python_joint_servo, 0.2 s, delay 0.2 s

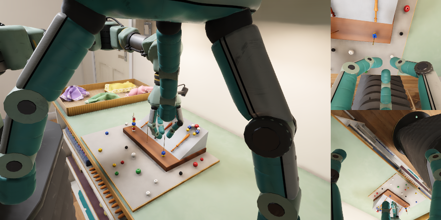R joints 120 42 -78 123 -99 129 96, 330 -171 360, 0 0 -100, -57 82 0, 142, tips 0 -82 147, 71 41 147, -71 41 147. L joints 98 46 -98 112 -114 97 4, 460 199 146, 1 -10 -100, 85 -52 6, 17, tips 0 17 146, 14 -8 146, -14 -8 146. Torso joints 333. Base. Camera 299 -282 448, 29 87 -41, 95 -29 7
right.servo_j([2.096, 0.727, -1.365, 2.139, -1.733, 2.248, 1.682])
right.gripper.move(0.142)
right.move_thumb(0.000, -0.082, 0.147)
right.move_index(0.071, 0.041, 0.147)
right.move_middle(-0.071, 0.041, 0.147)
left.servo_j([1.707, 0.811, -1.703, 1.962, -1.983, 1.696, 0.075])
left.gripper.move(0.017)
left.move_thumb(0.000, 0.017, 0.146)
left.move_index(0.014, -0.008, 0.146)
left.move_middle(-0.014, -0.008, 0.146)
torso.move(0.333)
base.move(0.000, 0.000, 0.000)

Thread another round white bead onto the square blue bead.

left.servo_j([1.614, 0.669, -1.745, 2.048, -2.113, 1.671, 0.283])
left.gripper.move(0.020)
left.move_thumb(0.000, 0.018, 0.147)
left.move_index(0.015, -0.009, 0.147)
left.move_middle(-0.016, -0.009, 0.147)
